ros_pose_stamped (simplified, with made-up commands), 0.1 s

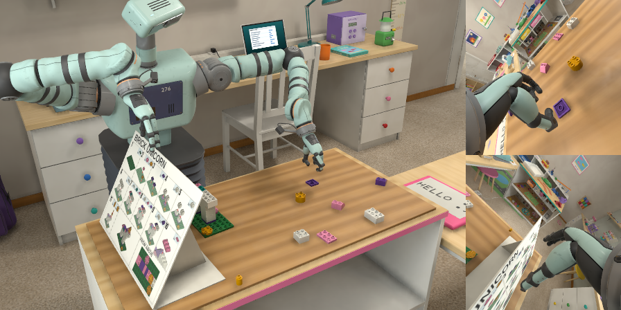R 515 -152 332, 3 0 -100, 100 0 3, 81, tips 13 -10 103, 18 89 104, 3 89 105. L 458 399 65, 2 0 -100, -100 -6 -2, 23, tips 13 -15 90, 13 -64 91, 5 -37 63. Base. Camera 1528 -441 797, -80 41 -45, 47 88 -4
right_pose: {position: {x: 0.5153, y: -0.1516, z: 0.3315}, orientation: {x: 0.708, y: 0.706, z: 0.011, w: 0.009}}
right_gripper: {position: 0.0806}
right_thumb: {thumb_x: 0.0126, thumb_y: -0.0103, thumb_z: 0.1033}
right_index: {index_x: 0.0178, index_y: 0.0890, index_z: 0.1043}
right_middle: {middle_x: 0.0034, middle_y: 0.0895, middle_z: 0.1053}
left_pose: {position: {x: 0.4576, y: 0.3986, z: 0.0645}, orientation: {x: -0.727, y: 0.687, z: -0.008, w: 0.007}}
left_gripper: {position: 0.0228}
left_thumb: {thumb_x: 0.0130, thumb_y: -0.0151, thumb_z: 0.0903}
left_index: {index_x: 0.0134, index_y: -0.0642, index_z: 0.0913}
left_middle: {middle_x: 0.0051, middle_y: -0.0366, middle_z: 0.0628}
base: {forward: 0.0000, left: 0.0000, turn_left: 0.000}

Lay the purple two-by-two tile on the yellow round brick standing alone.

right_pose: {position: {x: 0.5152, y: -0.1515, z: 0.3315}, orientation: {x: 0.708, y: 0.706, z: 0.011, w: 0.009}}
right_thumb: {thumb_x: 0.0126, thumb_y: -0.0102, thumb_z: 0.1033}
left_pose: {position: {x: 0.4566, y: 0.3987, z: 0.0480}, orientation: {x: -0.727, y: 0.687, z: -0.008, w: 0.007}}
left_gripper: {position: 0.0229}
left_thumb: {thumb_x: 0.0130, thumb_y: -0.0150, thumb_z: 0.0903}
left_index: {index_x: 0.0132, index_y: -0.0639, index_z: 0.0912}
left_middle: {middle_x: 0.0051, middle_y: -0.0367, middle_z: 0.0629}
